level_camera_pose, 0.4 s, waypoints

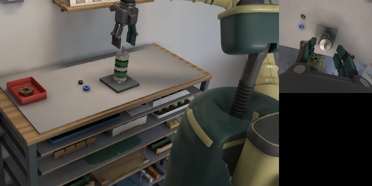R 1 543 1292, 0 100 0, 78 0 62, 64. Camera 756, 7 52 85, 99 -12 0
R500636573500600500578500562064

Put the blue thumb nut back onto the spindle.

R498631572500600500559500581064
